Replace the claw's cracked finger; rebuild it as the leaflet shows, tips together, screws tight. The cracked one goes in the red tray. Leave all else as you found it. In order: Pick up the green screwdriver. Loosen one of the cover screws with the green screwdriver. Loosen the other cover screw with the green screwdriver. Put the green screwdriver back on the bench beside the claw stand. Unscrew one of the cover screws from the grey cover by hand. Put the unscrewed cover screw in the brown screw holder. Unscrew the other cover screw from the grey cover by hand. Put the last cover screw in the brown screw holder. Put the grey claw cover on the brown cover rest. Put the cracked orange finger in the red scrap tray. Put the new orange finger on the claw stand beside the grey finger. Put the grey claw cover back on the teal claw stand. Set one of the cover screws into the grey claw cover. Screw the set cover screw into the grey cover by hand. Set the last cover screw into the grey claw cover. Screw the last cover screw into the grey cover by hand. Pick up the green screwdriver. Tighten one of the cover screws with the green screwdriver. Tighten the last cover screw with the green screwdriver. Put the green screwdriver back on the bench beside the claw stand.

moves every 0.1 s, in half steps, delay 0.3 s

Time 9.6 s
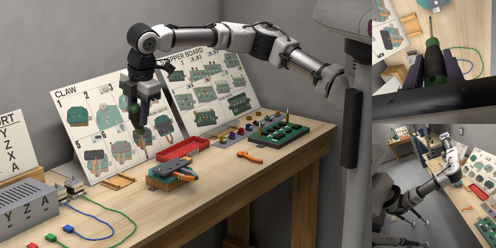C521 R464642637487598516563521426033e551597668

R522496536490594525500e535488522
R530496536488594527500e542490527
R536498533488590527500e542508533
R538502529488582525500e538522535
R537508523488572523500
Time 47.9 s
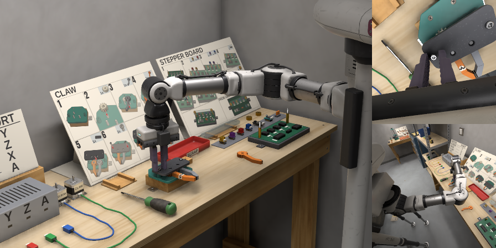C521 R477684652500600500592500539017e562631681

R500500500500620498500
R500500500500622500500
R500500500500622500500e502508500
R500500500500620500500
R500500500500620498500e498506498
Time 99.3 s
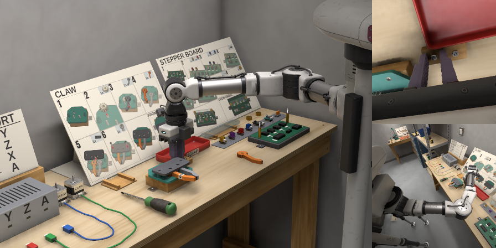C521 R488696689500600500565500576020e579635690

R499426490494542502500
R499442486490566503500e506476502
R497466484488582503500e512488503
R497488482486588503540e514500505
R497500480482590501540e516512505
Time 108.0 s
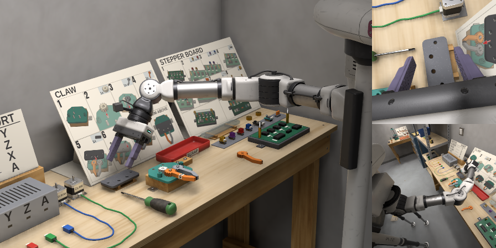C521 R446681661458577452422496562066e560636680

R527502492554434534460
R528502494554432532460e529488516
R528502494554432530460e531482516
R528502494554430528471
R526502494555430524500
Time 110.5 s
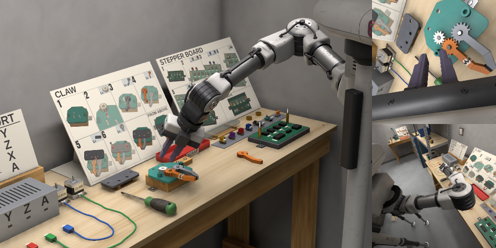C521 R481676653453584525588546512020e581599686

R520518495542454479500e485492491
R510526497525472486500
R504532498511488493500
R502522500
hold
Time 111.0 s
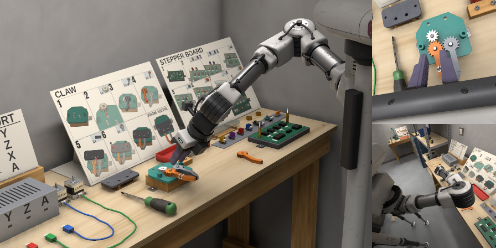C521 R488679651453579539567503574020e579599686

R500500498500500500500
hold
R500502500
R500514500500502500500
R500526498
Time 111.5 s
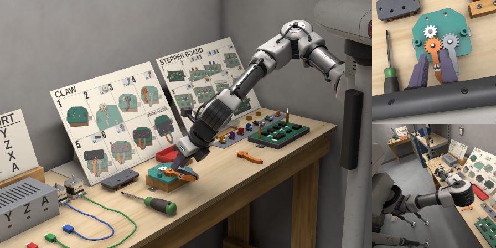C521 R489682651453579540565500576020e577601685

R498528498
R498522500
R500512500
hold
hold
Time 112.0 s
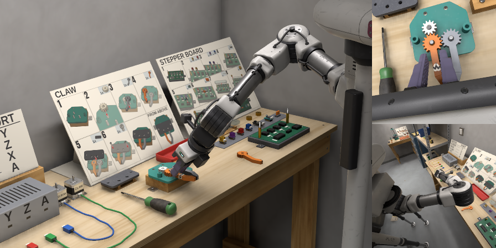C521 R489687651453579540565500576020e575604685

R500500500502500500480
hold
hold
hold
hold
hold
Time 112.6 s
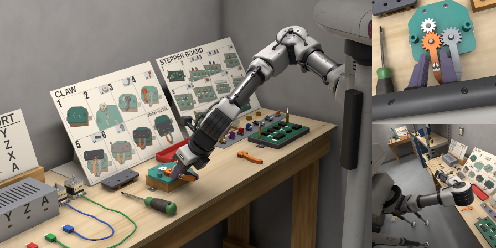C521 R489688651453578541565499576020e574605685

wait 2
R500492500
R500486500
R500484500
R500484500
R500484500
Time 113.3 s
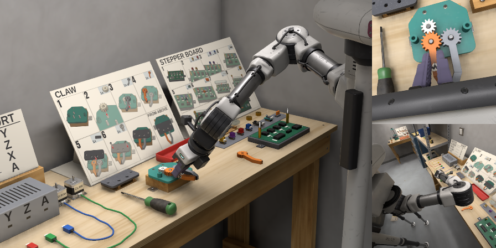C521 R489687651453578541565499576011e574604685

R500480500
R500470504498502500500
R501460516496508500500e520494505
R504470552492526495500e523516514
R506488591488546493500
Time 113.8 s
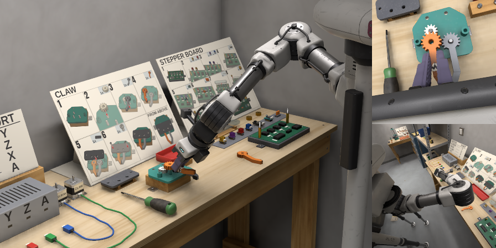C521 R489682651453578541565500576011e576602685

R506500613488558493500
R508502617492560493500
R510500619496562494500
R510500619500562494500e486508497
R508500619504562496500e474508492
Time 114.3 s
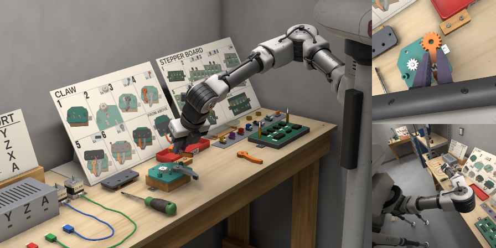C521 R490677671473584547588502548011e581604688

R508500617508562499500e469510490
R509508609512558499500e463522489
R507520599514552499500e459528487
R503538572512536501500
R501550542510520501500
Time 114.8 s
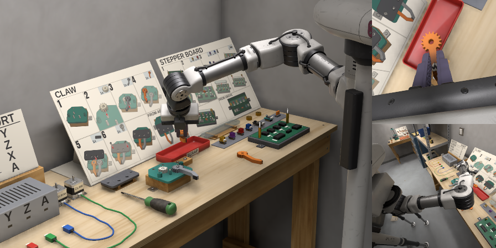C521 R493678703506583555600498492011e576607687

R499550518506510500500
R500542506
R498524502
hold
R500500498
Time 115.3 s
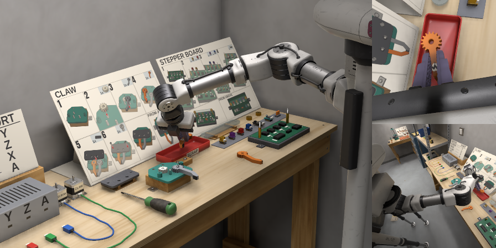C521 R494687717521579558595499468011e568616685

hold
R500502500
R500512500
R500524500
R500526500
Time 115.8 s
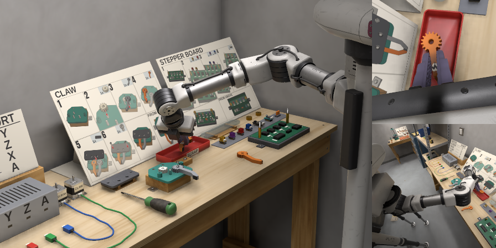C521 R493690717520579558595500468011e568618685

R500522502502500500500e496506498
R500518500
R498514500500500500511
R500508500
hold
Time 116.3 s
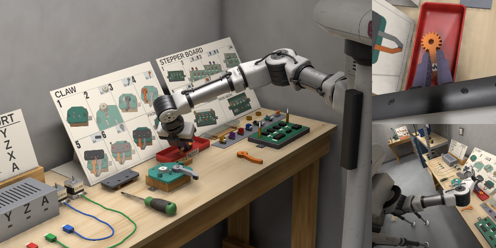C521 R494696717520578559595500468011e567621684

hold
hold
hold
R500480500
R504462498500498500500
R524458494498488500500
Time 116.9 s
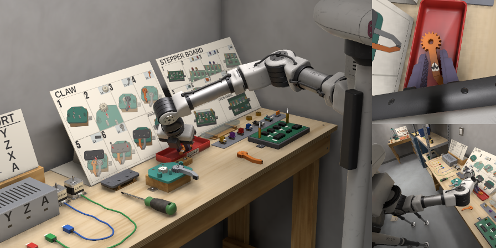C521 R493697717520578559595500468022e567621684

R547466485494476500500
R574480479492462501500e606450535
R594492472492452501506
R604498469494448502500
R604498467496448502500
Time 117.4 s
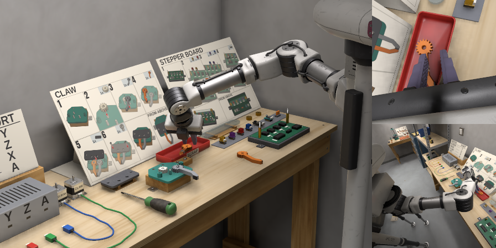C521 R500689714513580559598499480022e575615688

R602498467500446502500
R602498467502446502500e648462482
R598498469506450500500e640468471
R588500472508456501500e639500467
R557510482506472502500e602522477
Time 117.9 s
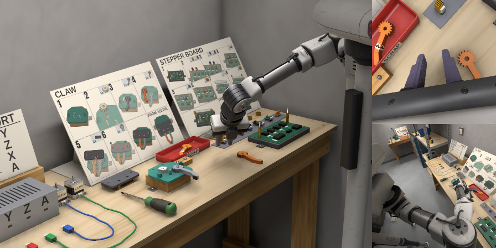C521 R525688707486582556597500523028e614604693

R529516492502486502500e551524489
R510514497
hold
R500502500500500500500
hold
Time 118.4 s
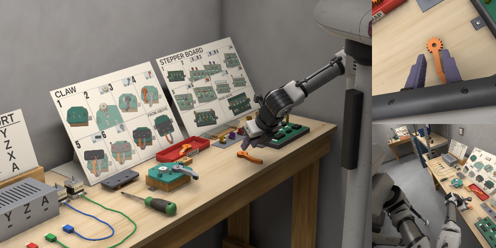C521 R544690701467579552584500554028e642604687

R500502502
R498518506
R495534510
R495538508
R498530502
R500516498
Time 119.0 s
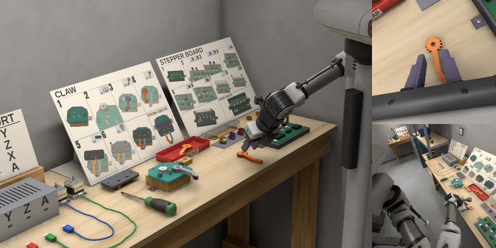C521 R544692701467579552584500554028e643605687

hold
hold
R500500500500500500472
hold
hold
hold
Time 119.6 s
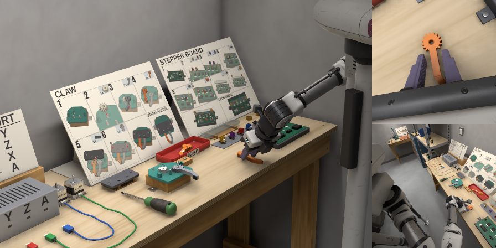C521 R543698702467579552584500554028e641611689

hold
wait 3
R500478500
R498454500
R493434491
R481424481500496500500
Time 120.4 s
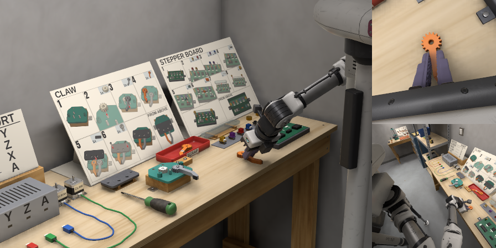C521 R543698702467579552584500554011e641611689

R460430463500494500500e482480501
R442444446500490500500e459502513
R427468431500488498500e424504523
R415486422500486498500
R411498418500486500500
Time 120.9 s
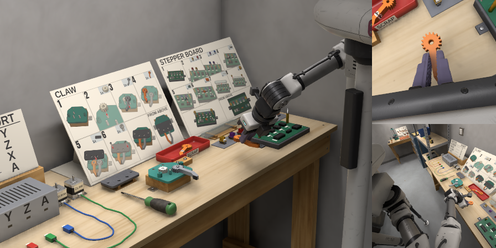C521 R539681698465579551583500556011e640600687

R411500418498486502500
R411500416498486500500
R411500416500486500500
R411500416502484502500e384508490
R413502420500486502500e389508482
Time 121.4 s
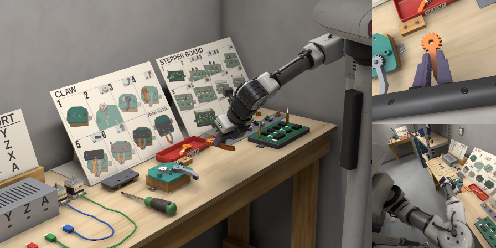C521 R519677679461579547576499564011e615603692

R425506429500488500500
R440512442500490500500
R464522465500492502500
R485526485
R496518496
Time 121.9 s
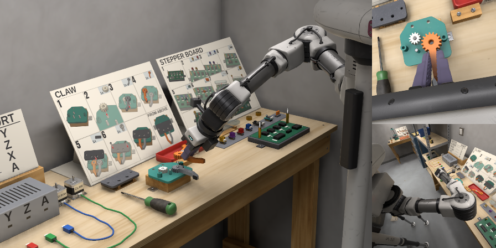C521 R494678656455579542567499574011e585606690

hold
hold
hold
R500502502
R500506502500502500500
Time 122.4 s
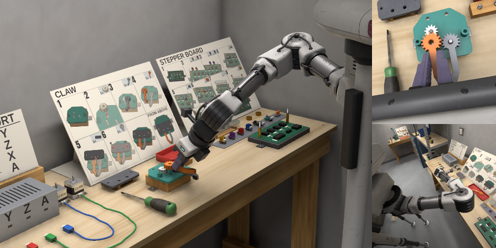C521 R489682651452578540564500577011e578610688

R500508502
R500508500
R500508500
R500508500
R500508500
R500510500
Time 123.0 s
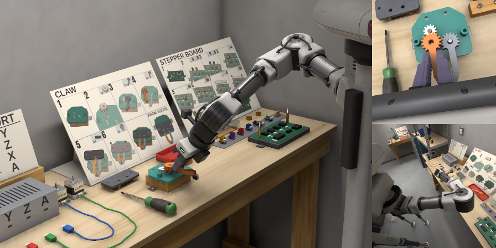C521 R489684651453578540565500576011e578610688

R500512502
R500508500
R500508500
R500508500
R500508502
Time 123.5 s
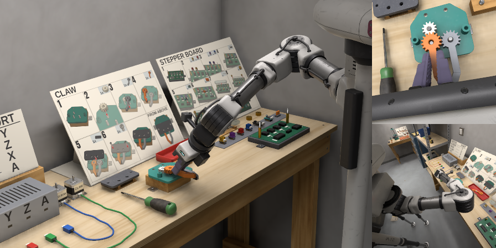C521 R489686651453579540565500576011e577612688

R500506502
R500506502
hold
hold
R500500500
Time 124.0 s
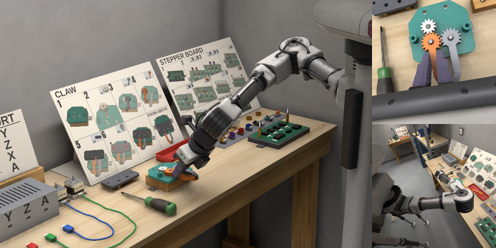C521 R489688651453578540565500576011e577613688

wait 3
R500500500500500500510
R500502502500500500508
hold
hold
R500502500
hold
hold
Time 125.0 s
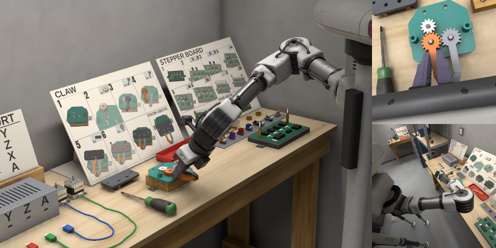C521 R489688651453578540565500576011e577613688

hold
R500486500
R500470500
R500450500
R498440500498504502500
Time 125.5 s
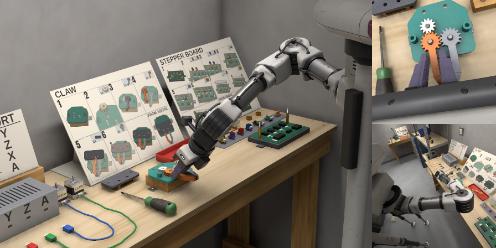C521 R489688651453579540565500576019e577613688

R492446501483520509500
R484460505467538518500
R478480506452552523500e513538511
R473496508446560524540
R473500508444566524540
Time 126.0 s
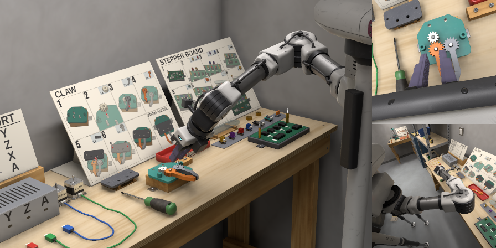C521 R488675651453580538572509569019e580609688

R474502506444568522540
R474502506444568520540
R472502506445568518537
R473502508445568516500e496554496
R473500508445570514500
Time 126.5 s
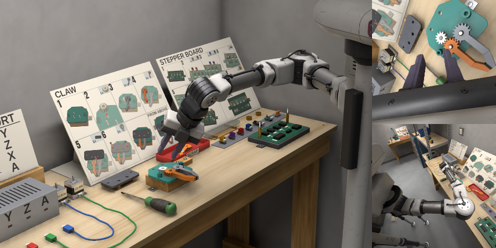C521 R481674653454585524588547504039e582623691

R474500506443570510500
R474502506443570508500
R473502508446570504500e487542487
R474500506446570502500e483536485
R472500506444570500500e483534485
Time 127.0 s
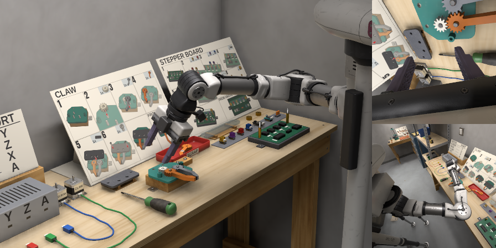C521 R473674655454588509559538429068e580639689

R474500506444572498500
R474500506444572494500
R474500506444570492500
R474500506447570490500
R473500508447570486500e479514485
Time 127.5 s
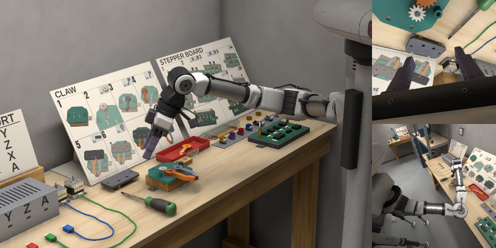C521 R466674657454589493498491400068e576649685

R474500506445570484500e477508484
R473498508445570482500
R474498506445568478500
R474500506447568476500
R474498506448568474500
